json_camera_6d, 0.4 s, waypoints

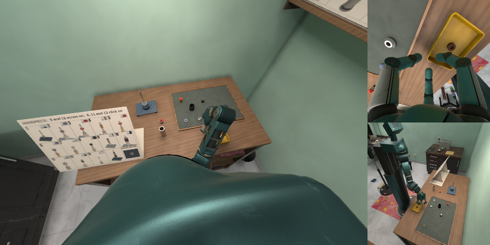R 141 33 695, 1 51 86, 18 84 -51, 35, tips 0 -26 152, 22 13 152, -22 13 152. Base. Camera 1493, 0 -52 -86
{"arm": {"position": [0.141, 0.033, 0.695], "rotation": [0.984, -0.158, 0.088, 0.181, 0.843, -0.507], "gripper": 0.035, "thumb": [0.000, -0.026, 0.152], "index": [0.022, 0.013, 0.152], "middle": [-0.022, 0.013, 0.152]}, "base": [0.000, 0.000, 0.000]}

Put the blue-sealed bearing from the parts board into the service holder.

{"arm": {"position": [0.015, -0.039, 0.733], "rotation": [0.922, -0.330, 0.203, 0.388, 0.789, -0.476], "gripper": 0.035, "thumb": [0.000, -0.026, 0.152], "index": [0.023, 0.013, 0.152], "middle": [-0.022, 0.013, 0.152]}, "base": [0.000, 0.000, 0.000]}
